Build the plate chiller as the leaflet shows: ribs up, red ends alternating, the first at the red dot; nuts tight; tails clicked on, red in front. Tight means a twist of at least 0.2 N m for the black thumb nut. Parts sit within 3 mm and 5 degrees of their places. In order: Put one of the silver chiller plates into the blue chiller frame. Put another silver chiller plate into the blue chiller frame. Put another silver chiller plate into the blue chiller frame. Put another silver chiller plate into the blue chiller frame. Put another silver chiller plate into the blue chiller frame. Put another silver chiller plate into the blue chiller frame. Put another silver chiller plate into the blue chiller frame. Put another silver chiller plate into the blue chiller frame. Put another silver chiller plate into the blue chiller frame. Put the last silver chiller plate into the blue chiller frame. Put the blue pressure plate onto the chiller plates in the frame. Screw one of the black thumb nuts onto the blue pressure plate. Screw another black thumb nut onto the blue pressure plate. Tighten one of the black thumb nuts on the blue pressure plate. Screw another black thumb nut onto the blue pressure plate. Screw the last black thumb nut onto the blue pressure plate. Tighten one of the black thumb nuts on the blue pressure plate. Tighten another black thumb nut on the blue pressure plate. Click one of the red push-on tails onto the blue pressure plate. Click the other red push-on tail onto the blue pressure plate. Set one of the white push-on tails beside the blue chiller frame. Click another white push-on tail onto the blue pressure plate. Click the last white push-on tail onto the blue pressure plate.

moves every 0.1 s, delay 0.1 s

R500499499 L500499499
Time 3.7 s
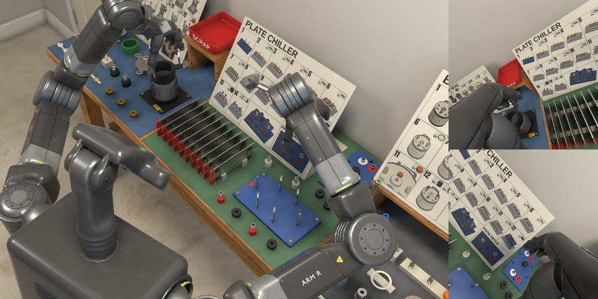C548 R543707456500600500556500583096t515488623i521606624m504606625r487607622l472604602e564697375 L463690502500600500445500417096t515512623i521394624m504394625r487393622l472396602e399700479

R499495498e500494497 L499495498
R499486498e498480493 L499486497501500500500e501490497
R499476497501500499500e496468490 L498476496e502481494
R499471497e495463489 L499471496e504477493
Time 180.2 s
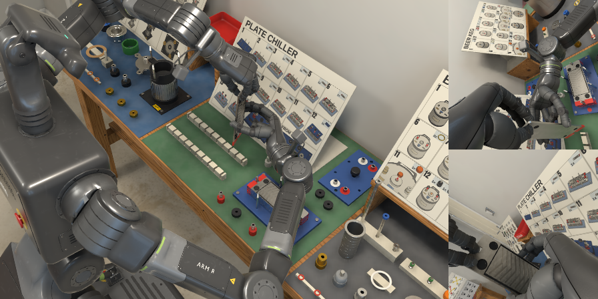C548 R511718478411493544544509589057t515510624i523583625m506582625r490540566l479539560e514732364 L510696476512595528408500539000t515462624i524448625m506447625r490457556l478458551e428663528

Rt500499500i500495500m500500501
Rt500501500i501500500m501500500
Rt500506500i500499500m500498500r500500499l500500499
Rt500512500i500497500m500495499r500500497l501500497
Rt500512499i499495499
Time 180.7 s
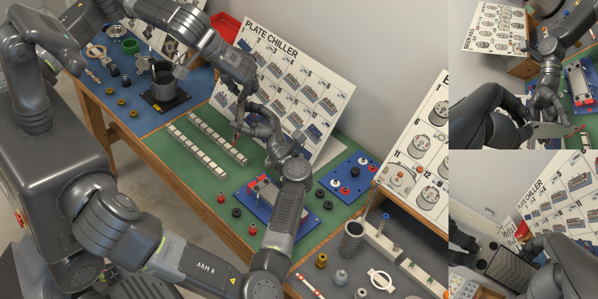C548 R511718479411493544544509589056t515511624i524582626m507582625r490540566l478539559e514732364 L510696476512595528408500539000t515462624i524448625m506447625r490457556l478458551e428663528

Rt500512499i499494500m500494499r500500497
Rt501511499m500493499r500500497l501500497
Ri500494500
Rr500500497
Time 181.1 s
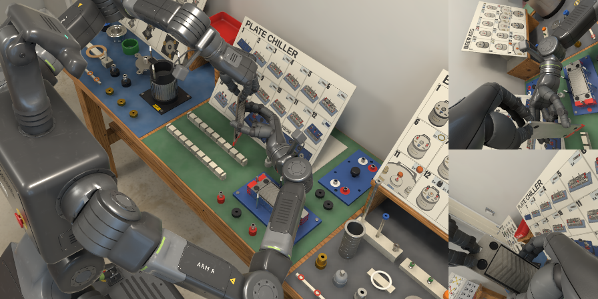C548 R511718478411493544544509589055t515512624i523581626m507581625r490540562l479539556e514732364 L510696476512595528408500539000t515462624i524448625m506447625r490457556l478458551e428663528

Rr500500497l500500498
Rt500509499i500496499m500496499r500500498
Rt500503500i500499500m500499500r500500501l501500500
Rt500499500i500501500m500501500l500500501
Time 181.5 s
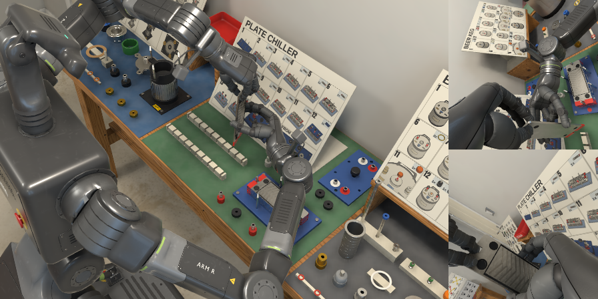C548 R511718478411493544544509589055t515511624i524581625m507581625r490540559l479539553e514732364 L510696476512595528408500539000t515462624i524448625m506447625r490457556l478458551e428663528

Rt500499500i500502500m500501500
Rt500498500i500502500m500502500l500500501
Rt500498500i500503500m500503500
Rt500496500i500504500m500505500r500500501
Rm500504500r500500502l500500502
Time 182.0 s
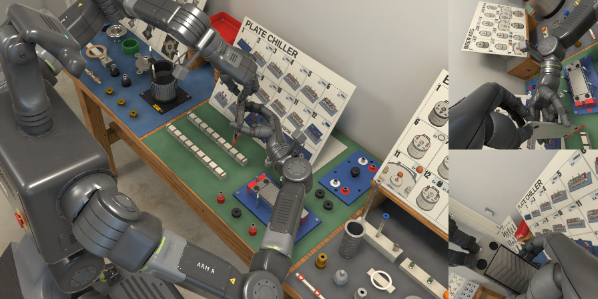C548 R511718478411493544544509589061t515509624i524584626m507584625r490540561l479539555e514732364 L510696476512595528408500539000t515462624i524448625m506447625r490457556l478458551e428663528

Rt500498500r500501503l500500503
Rr500501503
Rr500500502
R499499500r500500502l500500502
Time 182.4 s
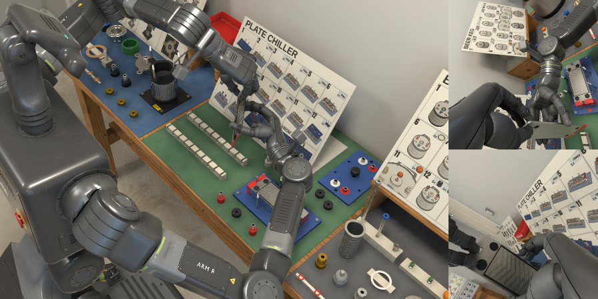C548 R511718478411493544544509589066t515506624i524587625m507588625r490541564l479539558e514732364 L510696476512595528408500539000t515462624i524448625m506447625r490457556l478458551e428663528

R500499499
hold
hold
hold
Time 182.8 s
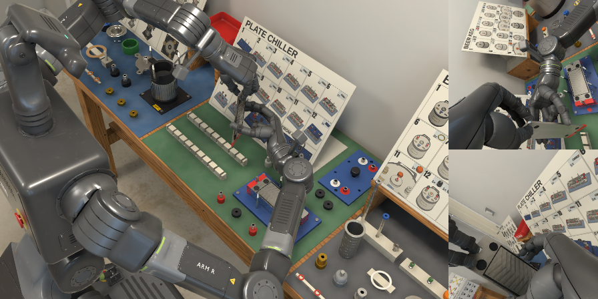C548 R512718478411493544544509589066t515506624i524587625m507588625r490541566l478539559e514732364 L510696476512595528408500539000t515462624i524448625m506447625r490457556l478458551e428663528

R498499501
R497498501
hold
hold
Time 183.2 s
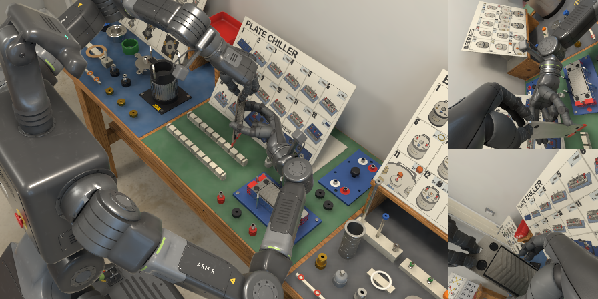C548 R511718478411493544544509589066t515506624i524587625m507588625r490541566l478539559e514732364 L510696476512595528408500539000t515462624i524448625m506447625r490457556l478458551e428663528

hold
R499499500
hold
R499499500
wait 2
Rt500505500i500495500m500495500
hold
Ri500495500m500495500
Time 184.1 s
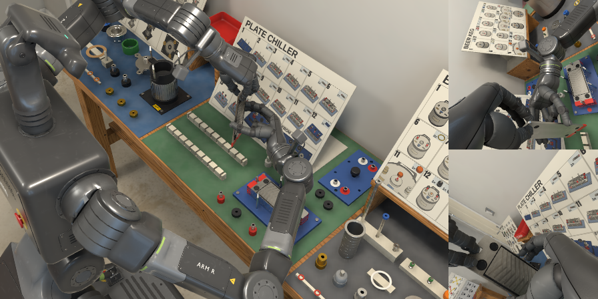C548 R511718478411493544544509589060t515509624i524583625m507584625r490541566l478539559e514732364 L510696476512595528408500539000t515462624i524448625m506447625r490457556l478458551e428663528

Rt500504500i500495500m500495500
Rt500499500i500495500m500495500
Ri499500500m500498500
Rt500505500i500499500
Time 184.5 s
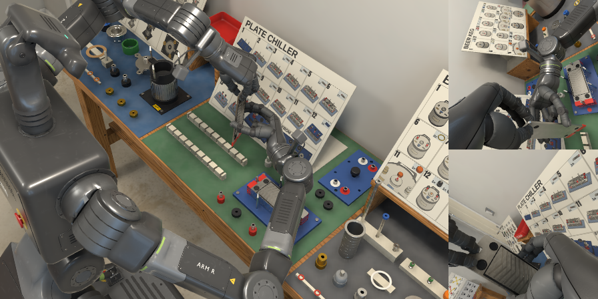C548 R511718478411493544544509589057t515508624i524580626m507580626r490541566l478539559e514732364 L510696476512595528408500539000t515462624i524448625m506447625r490457556l478458551e428663528

Rt500511499i500498499m500499499r500500497l501500498
Rt500514499i500495499m500497499
Rt500511500m499495499l501500497
Rt501511499i499493500m499493499r500500497l501500497
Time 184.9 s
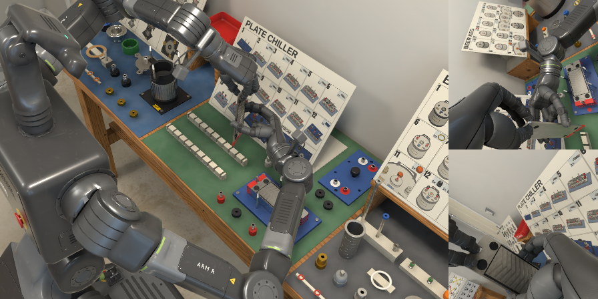C548 R511718478411493544544509589055t515511624i524581625m507582625r490541563l479539557e514732364 L510696476512595528408500539000t515462624i524448625m506447625r490457556l478458551e428663528

hold
Rm500494499r500500497l500500498
Rr500500497l500500498
hold
